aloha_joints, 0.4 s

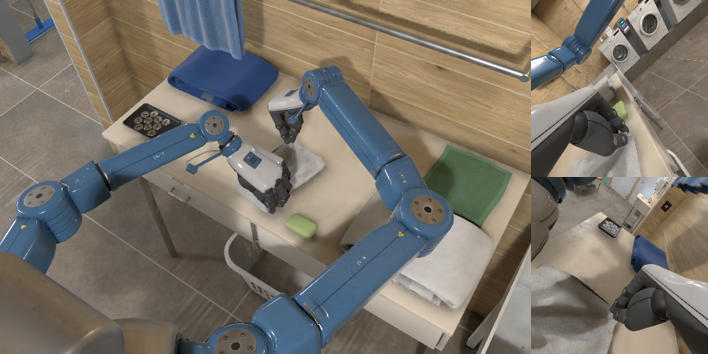R joints 75 62 -69 83 93 -66 -21, 806 -475 942, -6 -5 -100, 79 61 -8, 0, tips 17 62 176, 30 69 177, 5 74 178, -18 71 173, -39 73 155. L joints 81 -11 -86 58 -55 69 102, 596 -381 914, -8 -22 -97, 71 67 -21, 0, tips 20 -56 177, 31 -73 179, 5 -73 178, -18 -70 173, -39 -73 155. Torso joints 310. Camera -199 -312 2051, 62 -5 -79, -16 -98 -7
[1.413, -0.186, -1.494, 1.013, -0.968, 1.208, 1.772, 0.00, 0.020, -0.056, 0.177, 0.031, -0.073, 0.179, 0.005, -0.073, 0.178, -0.018, -0.070, 0.173, -0.039, -0.073, 0.155, 1.314, 1.089, -1.207, 1.441, 1.622, -1.154, -0.368, 0.00, 0.017, 0.062, 0.176, 0.030, 0.069, 0.177, 0.005, 0.074, 0.178, -0.018, 0.071, 0.173, -0.039, 0.073, 0.155, 0.310]

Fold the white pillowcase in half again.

[1.413, -0.185, -1.494, 1.013, -0.967, 1.208, 1.772, 0.00, 0.024, -0.086, 0.165, 0.028, -0.054, 0.171, 0.006, -0.064, 0.174, -0.018, -0.071, 0.173, -0.039, -0.073, 0.155, 1.324, 1.114, -1.195, 1.475, 1.618, -1.162, -0.326, 0.00, 0.025, 0.089, 0.164, 0.028, 0.055, 0.172, 0.006, 0.067, 0.174, -0.018, 0.070, 0.173, -0.039, 0.073, 0.155, 0.310]
